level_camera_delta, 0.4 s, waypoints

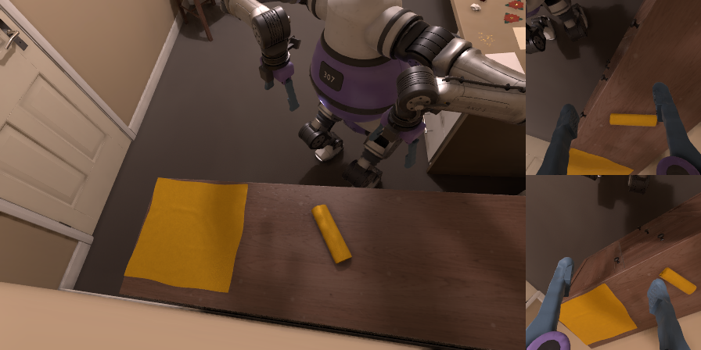R -48 604 587, 0 100 0, 60 0 -80, 100. L 229 665 412, 0 100 0, 60 0 -80, 100. Camera 1688, -15 87 48, 99 17 0

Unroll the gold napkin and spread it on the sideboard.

R500549500 L498550496499501500500
